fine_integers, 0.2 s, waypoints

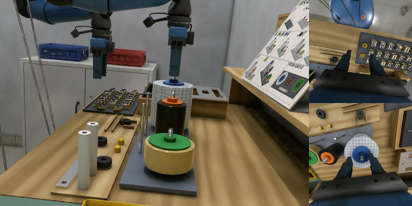R 535 -8 195, 0 0 -100, 0 100 0, 50. L 277 146 141, 0 0 -100, 0 100 0, 55. Base. Camera 525 -860 303, -5 97 -24, 99 7 8
53465,-770,19544,43,31371,31,4989,27734,14603,14140,-53,-31395,1,5457,0,0,0

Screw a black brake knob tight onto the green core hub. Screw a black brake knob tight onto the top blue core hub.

52867,-2197,21615,50,31398,1,4989,27753,14604,14213,-53,-31398,-2,4957,-8,-15,-1
